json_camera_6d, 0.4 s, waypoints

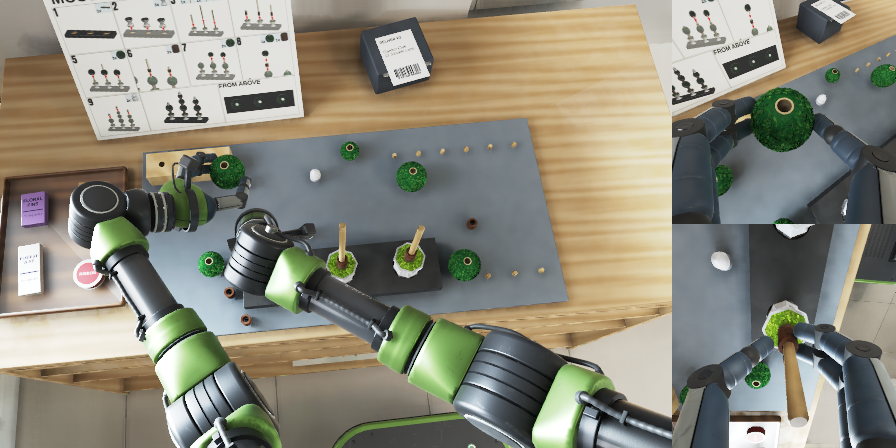R -111 67 1000, 3 37 93, 27 89 -37, 18, tips 0 -18 145, 12 17 146, -12 17 147. L -184 -84 995, 39 -47 79, 88 45 -17, 50, tips 0 34 145, 12 -34 147, -12 -34 146. Camera 1082, -1 -33 -94
{"right": {"position": [-0.111, 0.067, 1.000], "rotation": [0.961, -0.266, 0.075, 0.274, 0.889, -0.367], "gripper": 0.018, "thumb": [0.000, -0.018, 0.145], "index": [0.012, 0.017, 0.146], "middle": [-0.012, 0.017, 0.147]}, "left": {"position": [-0.184, -0.084, 0.995], "rotation": [0.283, -0.759, -0.586, 0.875, 0.454, -0.166], "gripper": 0.050, "thumb": [0.000, 0.034, 0.145], "index": [0.012, -0.034, 0.147], "middle": [-0.012, -0.034, 0.146]}}

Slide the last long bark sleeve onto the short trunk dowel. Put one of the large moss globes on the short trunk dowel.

{"right": {"position": [-0.111, 0.067, 1.000], "rotation": [0.961, -0.266, 0.075, 0.274, 0.889, -0.367], "gripper": 0.036, "thumb": [0.000, -0.027, 0.145], "index": [0.012, 0.026, 0.146], "middle": [-0.012, 0.027, 0.147]}, "left": {"position": [-0.184, -0.084, 0.995], "rotation": [0.286, -0.762, -0.582, 0.873, 0.457, -0.170], "gripper": 0.036, "thumb": [0.000, 0.027, 0.144], "index": [0.012, -0.027, 0.146], "middle": [-0.012, -0.027, 0.145]}}
